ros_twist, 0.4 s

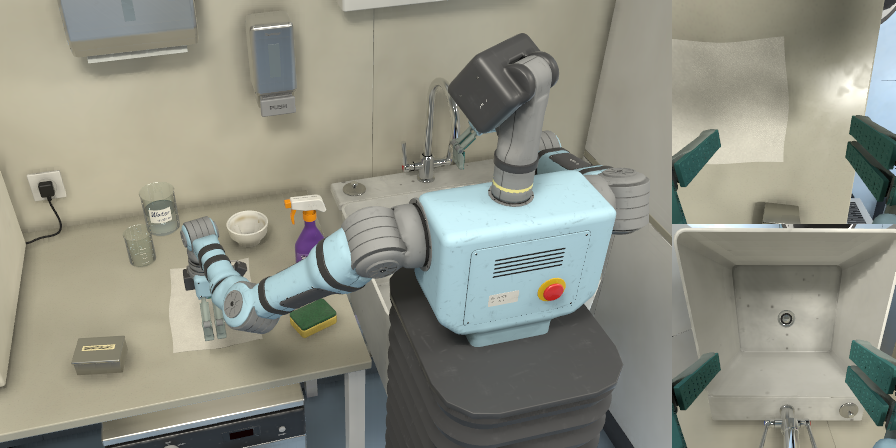R 553 -212 1126, 0 0 -100, 0 100 0, 120. L 382 476 942, 0 0 -100, -100 2 0, 120. Camera -833 472 2077, 78 -18 -60, -24 -97 -2

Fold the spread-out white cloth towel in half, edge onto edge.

right_twist: {linear: {x: 0.000, y: 0.000, z: 0.000}, angular: {x: 0.00, y: 0.00, z: 0.00}}
right_gripper: {position: 0.120}
left_twist: {linear: {x: 0.002, y: -0.006, z: -0.004}, angular: {x: 0.00, y: 0.01, z: 0.01}}
left_gripper: {position: 0.120}
